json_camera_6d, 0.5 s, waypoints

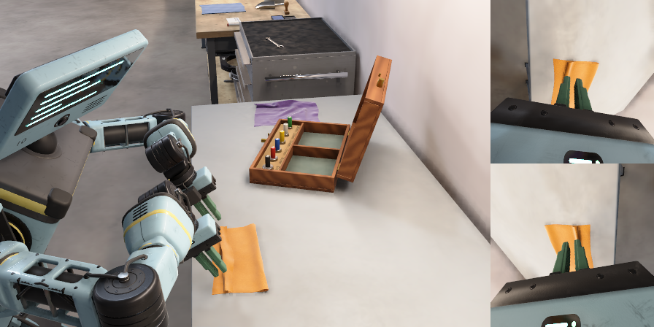R -59 227 1162, 52 72 47, -85 50 17, 10. L -79 133 1338, 52 75 41, 85 -50 -17, 10. Base. Camera 794, -4 -88 -47
{"right": {"position": [-0.059, 0.227, 1.162], "rotation": [0.112, 0.486, -0.867, -0.849, 0.501, 0.171], "gripper": 0.010}, "left": {"position": [-0.079, 0.133, 1.338], "rotation": [-0.074, -0.438, 0.896, 0.850, -0.497, -0.173], "gripper": 0.010}, "base": [0.000, 0.000, 0.000]}

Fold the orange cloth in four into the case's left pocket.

{"right": {"position": [-0.040, 0.233, 1.172], "rotation": [0.103, 0.491, -0.865, -0.966, 0.257, 0.031], "gripper": 0.010}, "left": {"position": [-0.057, 0.143, 1.341], "rotation": [-0.088, -0.433, 0.897, 0.965, -0.262, -0.031], "gripper": 0.010}, "base": [0.000, 0.000, 0.000]}
